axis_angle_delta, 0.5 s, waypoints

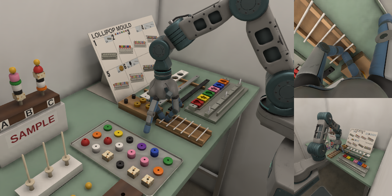R 556 88 879, -14 0 -99, 99 2 -14, 0, tips 0 -11 155, 109 0 149, 0 8 154, -108 0 150. Base. Camera 143 758 1434, 51 -68 -52, -79 -62 4

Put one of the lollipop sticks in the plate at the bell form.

position: 0.0 0.0 0.4; gripper: 0.0; thumb: 0.0 0.1 -0.1; index: -1.0 0.0 0.6; middle: 0.0 -0.3 -0.1; ring: 1.1 0.0 0.6
base: 0.0 0.0 0.0
